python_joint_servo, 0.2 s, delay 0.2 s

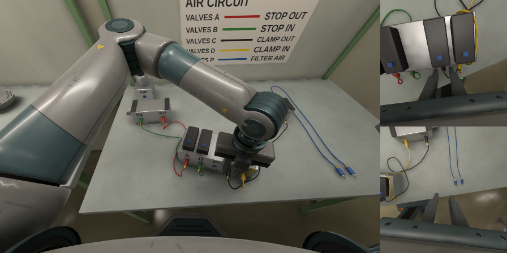R joints 159 86 -124 126 -64 115 -121, 344 -478 1057, 0 0 -100, -24 -97 0, 29. L joints 99 -7 -93 122 -85 82 -66, 309 -127 873, -1 0 -100, -24 -97 0, 29. Torso joints 600. Base. Camera 131 -2 1320, 63 1 -77, 2 -100 0
right.servo_j([2.777, 1.497, -2.162, 2.207, -1.124, 2.009, -2.116])
right.gripper.move(0.029)
left.servo_j([1.721, -0.116, -1.623, 2.130, -1.477, 1.432, -1.152])
left.gripper.move(0.029)
torso.move(0.600)
base.move(0.000, 0.000, 0.000)

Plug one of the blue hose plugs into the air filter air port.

right.servo_j([2.777, 1.496, -2.162, 2.206, -1.124, 2.009, -2.117])
left.servo_j([1.839, -0.112, -1.469, 2.156, -1.307, 1.479, -1.117])
left.gripper.move(0.050)
